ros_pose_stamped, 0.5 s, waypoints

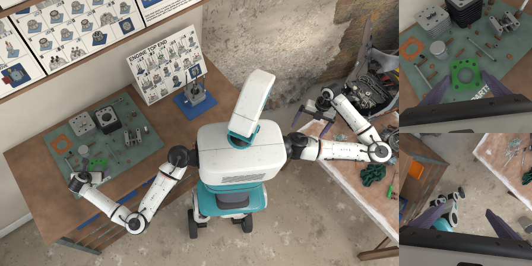R 197 -388 179, -18 10 -98, -50 -87 0, 128. L 144 663 29, 53 -3 -85, -9 -100 -2, 100. Base. Camera -411 228 1465, 44 -6 -89, -10 -99 2
right_pose: {position: {x: 0.1966, y: -0.3880, z: 0.1792}, orientation: {x: -0.961, y: 0.257, z: 0.099, w: 0.027}}
right_gripper: {position: 0.1280}
left_pose: {position: {x: 0.1440, y: 0.6627, z: 0.0293}, orientation: {x: 0.960, y: -0.044, z: 0.276, w: 0.003}}
left_gripper: {position: 0.1003}
base: {forward: 0.0000, left: 0.0000, turn_left: 0.000}

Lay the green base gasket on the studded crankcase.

right_pose: {position: {x: 0.1964, y: -0.3880, z: 0.1790}, orientation: {x: -0.961, y: 0.257, z: 0.099, w: 0.026}}
left_pose: {position: {x: 0.1441, y: 0.6626, z: 0.0281}, orientation: {x: 0.960, y: -0.043, z: 0.276, w: 0.002}}
left_gripper: {position: 0.0603}
base: {forward: -0.0001, left: 0.0000, turn_left: 0.000}
